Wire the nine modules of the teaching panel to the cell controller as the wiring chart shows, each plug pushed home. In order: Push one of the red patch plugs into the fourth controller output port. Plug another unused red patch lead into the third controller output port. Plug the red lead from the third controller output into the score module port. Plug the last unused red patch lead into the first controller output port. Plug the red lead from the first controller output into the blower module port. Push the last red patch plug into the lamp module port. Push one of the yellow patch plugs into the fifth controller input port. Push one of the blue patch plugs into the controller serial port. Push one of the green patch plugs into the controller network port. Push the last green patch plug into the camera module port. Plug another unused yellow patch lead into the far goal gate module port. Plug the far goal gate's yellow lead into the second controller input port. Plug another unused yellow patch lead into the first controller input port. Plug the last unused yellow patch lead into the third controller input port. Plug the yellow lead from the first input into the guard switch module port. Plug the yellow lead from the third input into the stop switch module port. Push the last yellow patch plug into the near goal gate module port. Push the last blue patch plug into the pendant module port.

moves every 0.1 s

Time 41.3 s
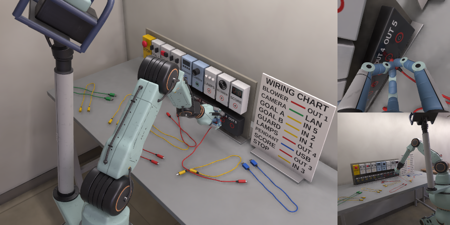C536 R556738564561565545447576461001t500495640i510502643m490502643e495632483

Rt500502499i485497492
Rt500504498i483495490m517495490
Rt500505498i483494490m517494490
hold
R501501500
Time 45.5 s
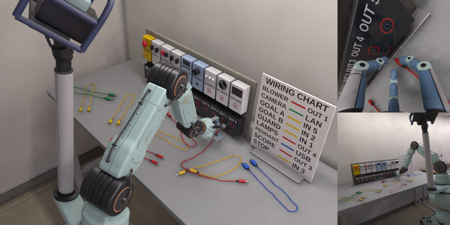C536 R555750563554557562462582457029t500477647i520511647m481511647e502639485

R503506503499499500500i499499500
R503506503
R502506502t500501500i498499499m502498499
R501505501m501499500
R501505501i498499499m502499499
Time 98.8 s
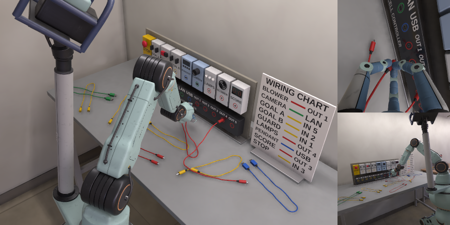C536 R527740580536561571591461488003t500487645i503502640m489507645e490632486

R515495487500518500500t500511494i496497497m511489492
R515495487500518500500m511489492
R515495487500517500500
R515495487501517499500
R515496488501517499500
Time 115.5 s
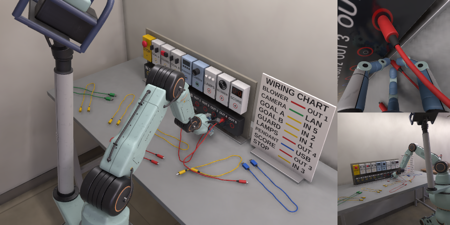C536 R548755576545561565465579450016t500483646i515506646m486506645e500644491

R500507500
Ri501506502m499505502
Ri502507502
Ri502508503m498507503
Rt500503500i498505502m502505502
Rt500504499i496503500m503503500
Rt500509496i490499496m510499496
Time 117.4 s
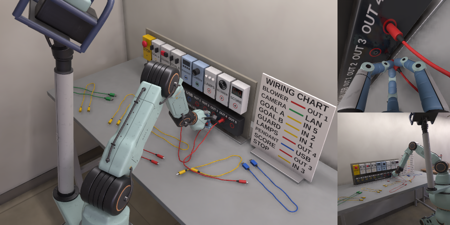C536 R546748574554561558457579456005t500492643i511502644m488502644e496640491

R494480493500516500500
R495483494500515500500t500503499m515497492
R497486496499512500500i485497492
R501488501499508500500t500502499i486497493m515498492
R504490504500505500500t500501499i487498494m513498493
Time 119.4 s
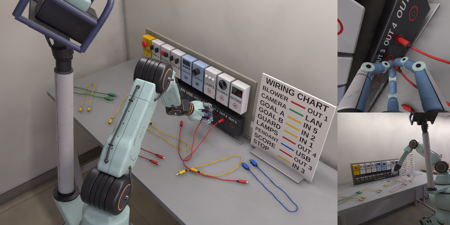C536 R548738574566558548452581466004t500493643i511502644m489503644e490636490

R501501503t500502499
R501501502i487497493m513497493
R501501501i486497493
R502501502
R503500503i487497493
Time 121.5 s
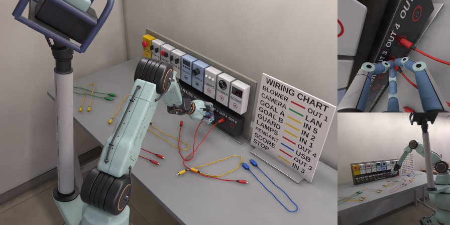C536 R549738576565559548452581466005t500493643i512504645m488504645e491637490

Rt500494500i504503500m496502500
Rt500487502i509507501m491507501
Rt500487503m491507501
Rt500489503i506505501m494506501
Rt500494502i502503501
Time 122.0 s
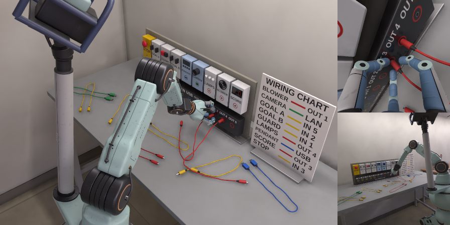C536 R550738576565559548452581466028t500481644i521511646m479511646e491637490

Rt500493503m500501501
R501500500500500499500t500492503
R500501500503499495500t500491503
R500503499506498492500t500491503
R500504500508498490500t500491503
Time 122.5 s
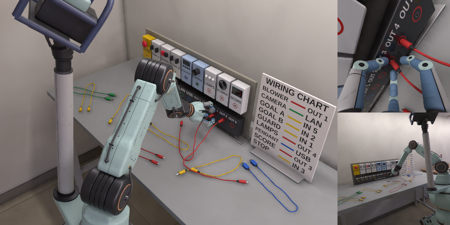C536 R549739575568552551458585469032t500477646i521512646m479512647e491638491

R500504500509498489500t500492503
R499504500509497489500
R499503500509497489500t500494502
R499503500508498489500
R499503500508498490500t500498500
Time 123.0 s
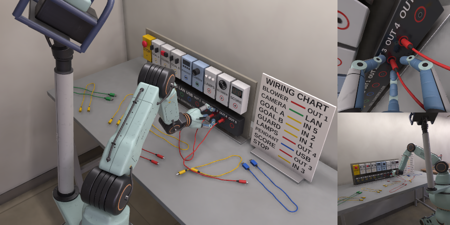C536 R549740575574529561478596482037t500470649i521512646m479512647e493645496

Rt500502499
R500502499502499498500t500505498
Rt500505498
Rt500504499
Rt500507500i496498501m505498500
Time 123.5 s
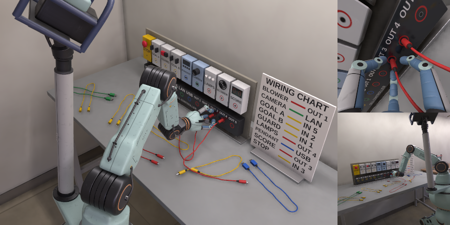C536 R549740575574522563483598486034t500474647i521512646m479512647e494648498

Rt500510500i496498500
Rt500505500i496498500m505498500
Rt500505500i495497500m505497500
Rt500503499i496497499m504497499
Rt500511495i487492493m513492493
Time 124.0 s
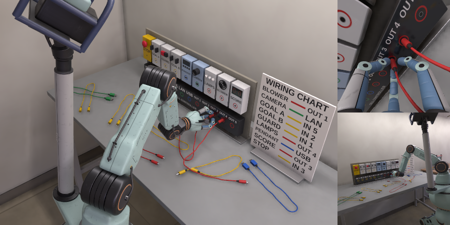C536 R549740575574522563483598486018t500483647i516509647m485509647e494648498

Rt500503499i496498498m504497498
Rt500509496i489494494m511494494
Rt500516492i481489488m520489487
Rt500522487i474485481m526485480
Ri475486481
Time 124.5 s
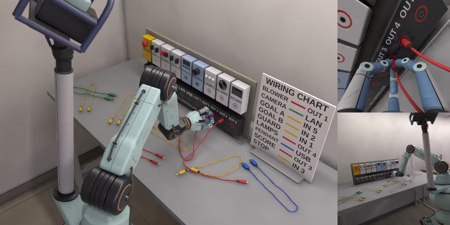C536 R549740575574522563483598486007t500488645i510506644m490506644e494648498

R501500501
R502500502
R504500503
R505500504
R506500505
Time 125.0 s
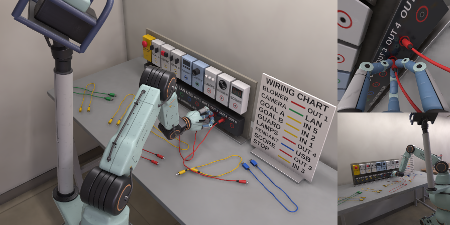C536 R549740575574522563483598486007t500489644i510506644m491506644e494649498

R506500505
R506500505
R505500504
hold
hold
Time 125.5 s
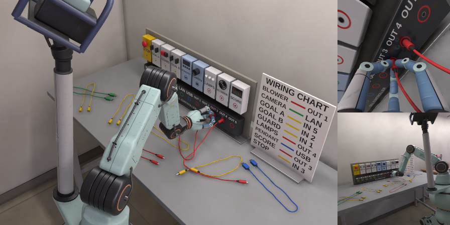C536 R550740576574522563483598486007t500489644i510506644m491506644e494649498

R500500500
R497500497
R497500497
hold
hold
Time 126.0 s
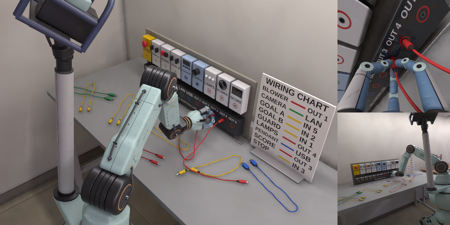C536 R550740576574522563483598486007t500488645i510505644m490505644e494649498

Rt500511494i487493492m513492491
Rt500501500i499500500m501500500
Rt500498500i502501500m498501500
Rt500496500i503502500m497502500
Rt500491500i508505500m492505500
Rt500490500i509506501m490506501
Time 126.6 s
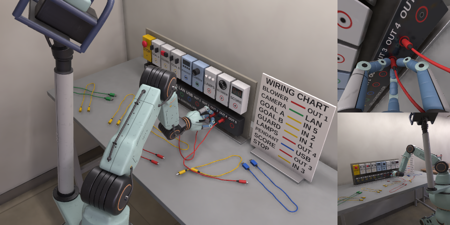C536 R549740575574522563483598486020t500481645i515509645m485509645e494648498

Rt500492501i507504502m492505502
Ri504502502
Ri502501501
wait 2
R497494498
R494488496499501500500
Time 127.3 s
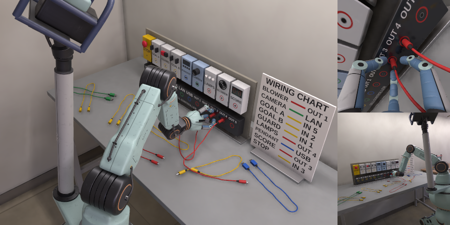C536 R549739575574522563483598486033t500475646i521512646m479512646e493647497

R490482494497501500500
R487481493494501500500i499500500m501499500
R488486496489501501500t500503499i495497498m505497498
R490495500485501502500t500499500i500501500m500499500
R491500502484501503500t500503499i495497498m504497498
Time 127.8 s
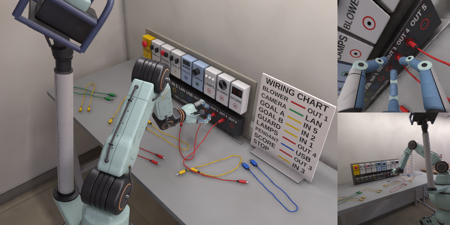C536 R543732572575533557481594471028t500477646i519511645m481511646e488637492

R491501502485500505500t500498501i502501501m498501501
R491502502485498507500t500503499i496497499m504498499
R490502502485497507500t500501501i501501501m499501501
R490502502486496508500t500503499i496498499m504498499
R490502502488494509500t500500501i501501501m498501501
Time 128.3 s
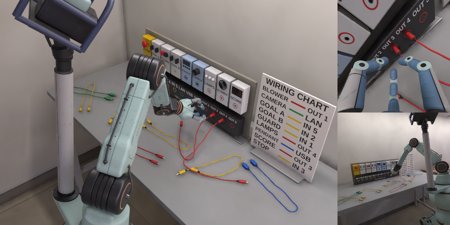C536 R537734573568556548473579446026t500478646i518510646m482510646e485632489

R491502501490493510500t500502499i497498499m504498499
R491503501491492511500t500499501i502501501m499501501
R491503502493490511500t500502499i497498499m504498499
R491503502494489511500t500498501i502501501m498501501
R490503501496488511500t500503499i496498499m504498499
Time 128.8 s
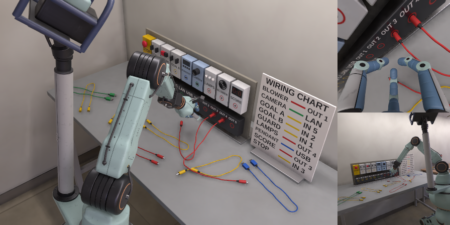C536 R531736574547574547470564430022t500479646i516509645m484509646e486629484

R490503501499487511500t500501501i501501501m498501501
R489505500501487510500t500503499i496498499m504498499
R489506499503487509500t500501501i501501501m498501501
R489505499505488507500t500503499i496498499m504498499
R490504500506489505500t500498501i502501501m498501501
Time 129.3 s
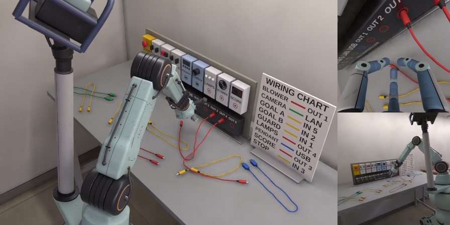C536 R525738575522578558477562425019t500481646i515509646m485509646e490627481

R491504500507490504500t500499500i501500500m499500500
R489506500509491502500t500500501i502501501m498501501
R488506501510491500500t500499500
R488506501510492498500t500503499i496498499m504498499
R488508501510493497500t500501500i501500500m500501500
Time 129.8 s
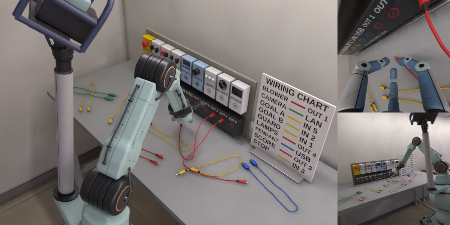C536 R518741576509569572487573433020t500481646i515509646m485509646e493629481

R492513501508495497500t500505499i495497498m505497498
R496518501505497497500t500500501i502501501m498501501
R498518500503499498500
R499514500
R499508499
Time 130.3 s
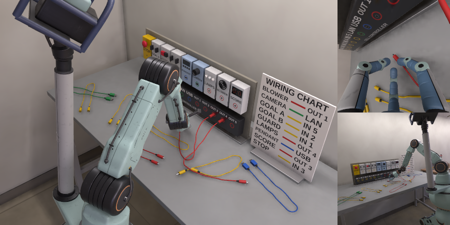C536 R516748576508561578494579439019t500482647i515509647m485509647e495635486

hold
hold
hold
R500504509500499500500
R500508517500498500500
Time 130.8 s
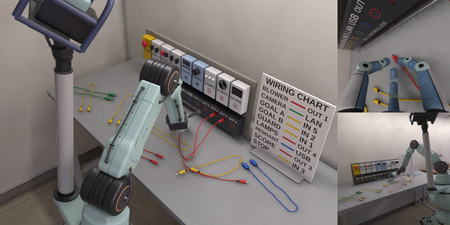C536 R516750579507561579494579439020t500482647i516509647m485509647e496636487

R500510515
R500509509500499500500
R500509504
R500509501
R501507500
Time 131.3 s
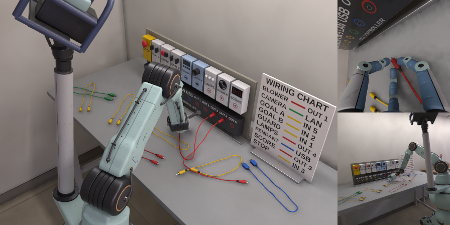C536 R516755582506561579495579439019t500482647i515507646m484507646e497641491

R500508499i500501500
R500507500
Ri501505502m500505501
hold
Ri501507503m499507502
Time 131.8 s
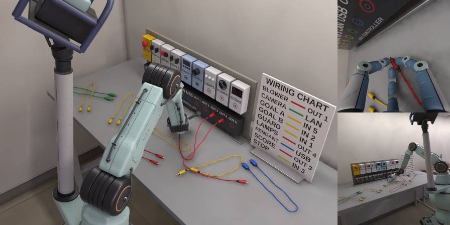C536 R516755582506561579495579439017t500482647i515504645m484504645e497642491

Ri501508503m499508502
Ri502509503
Rt500502499i498504500m502505500
Rt500507497i493500497m508500497
Rt500512495i487496494m514496494
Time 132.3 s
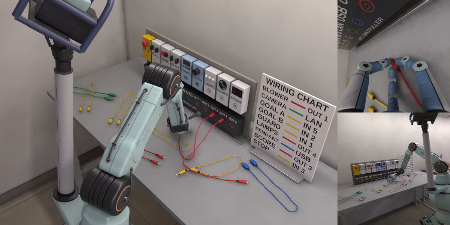C536 R516756582506561579495579439011t500486645i512503644m487503644e497642491

Rt500513494i484494492m517495492
Rm515496493
Rt500507496
hold
Ri486497492
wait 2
R500495500
R501487500499500501500
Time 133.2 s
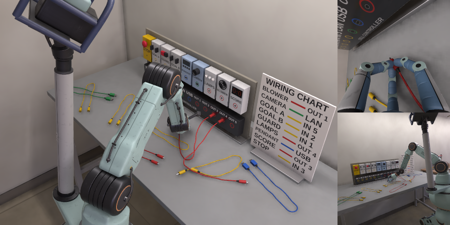C536 R516754582506561579495579439005t500491643i511502644m488502644e497642491

R503477498499501501500i485497492m515497492
R506470496499502502500t500504498
R511467491497503504500
R516466487494506505500
R519465484493508505500
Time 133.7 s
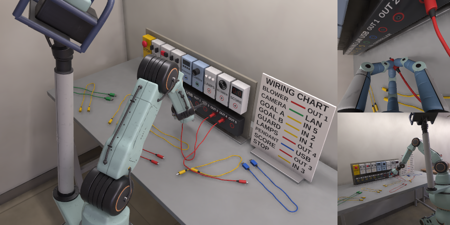C536 R522738578508567574486574435005t500492643i511502644m488502644e494630482

R519466484494510503500
R519468484495511501500m516497491
R519470483495512500500
R521472482496514498500
R521476481497515497500t500503499
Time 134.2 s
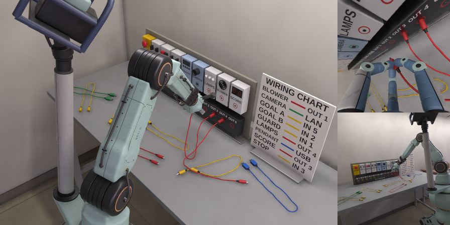C536 R533721568524572565471569434005t500492643i511502644m489502644e490619469

R523483477498516497500i484497492
R526489474498517496500
R524493476500516495500
R521494479503514495500
R521494480504513495500
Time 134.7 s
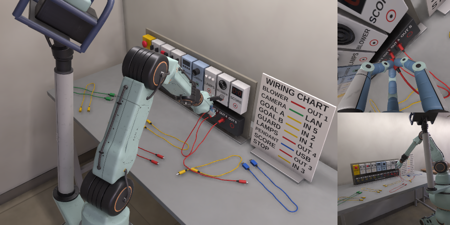C536 R547715555546569556458572445005t500492643i511503644m489503644e487615463

R522494478504513496500i484497491
R524494480505512496500m516497491
R525494484506510496500t500502499
R523495495505507497500
R521496505503504498500
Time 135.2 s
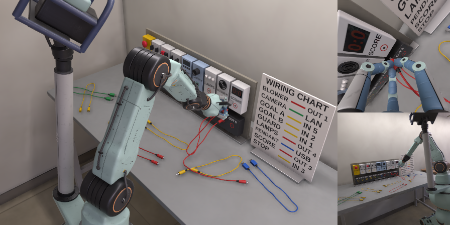C536 R560711548559561553455579460005t500492643i511503644m489503644e488614460

R517499509i483497491m517498491
R512500508
R506499505
hold
Ri483498491
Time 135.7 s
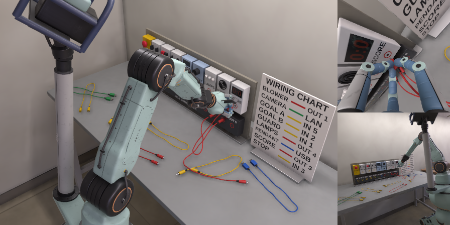C536 R564711551560560552455580460004t500492643i511503644m489503644e491616463

hold
hold
Rt500501499
R502499500501501499500
R504498501502501498500
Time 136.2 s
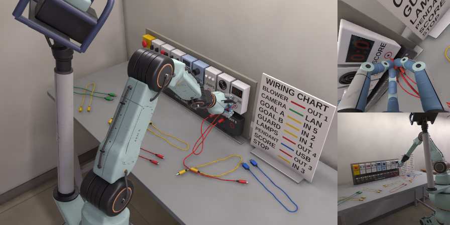C536 R565711551561559553455581461005t500492643i511503644m489503644e491616463

R505498501
R505499501502501498500t500501500
R503499501
hold
Ri482498490m518498490
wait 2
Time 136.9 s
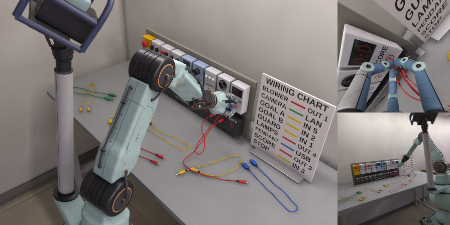C536 R567710551563557553457582463005t500492643i511503644m489503644e491617464

R500501502
R501503505
R501503505
R501503502
R502501502
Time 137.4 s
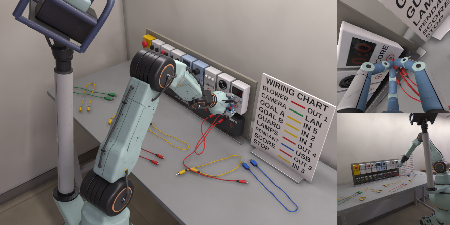C536 R567711553563557553457582463004t500492643i511503644m489503644e492618465

R503500503
Rt500500501
Ri483498491
hold
Rt500499500m517498491
